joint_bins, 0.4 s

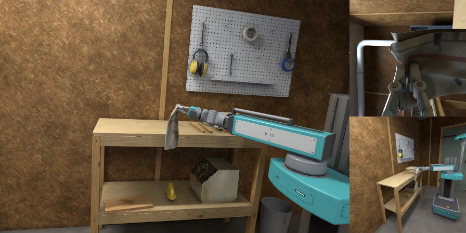R joints 63 2 10 105 -37 -13, 447 -525 1056, 88 -45 16, 14 -8 -99, 3. Torso joints 525. Camera 760 760 1242, -22 -96 -17, -97 21 8

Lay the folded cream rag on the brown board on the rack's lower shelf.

128 128 128 127 128 129 0 96
